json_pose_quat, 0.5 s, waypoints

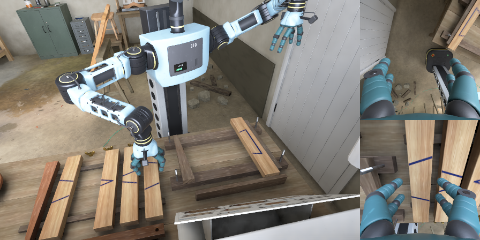R 405 -376 88, 0 -1 -100, -39 -92 1, 66, tips 19 -41 132, 19 41 131, -19 41 131, -19 -41 131. L 389 337 371, 0 0 -100, 0 -100 0, 112, tips 19 66 131, 19 -66 131, -19 -66 131, -19 66 131. Base. Camera 880 -508 676, -68 40 -62, 54 84 -6
{"right": {"position": [0.405, -0.376, 0.088], "rotation": [0.003, 0.980, -0.201, 0.002], "gripper": 0.066, "thumb": [0.019, -0.041, 0.132], "index": [0.019, 0.041, 0.131], "middle": [-0.019, 0.041, 0.131], "ring": [-0.019, -0.041, 0.131]}, "left": {"position": [0.389, 0.337, 0.371], "rotation": [0.000, 1.000, 0.000, -0.001], "gripper": 0.112, "thumb": [0.019, 0.066, 0.131], "index": [0.019, -0.066, 0.131], "middle": [-0.019, -0.066, 0.131], "ring": [-0.019, 0.066, 0.131]}, "base": [0.000, 0.000, 0.000]}

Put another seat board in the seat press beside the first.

{"right": {"position": [0.403, -0.375, 0.038], "rotation": [0.000, 0.980, -0.201, -0.001], "gripper": 0.067, "index": [0.019, 0.042, 0.131]}, "left": {"position": [0.390, 0.337, 0.371]}}
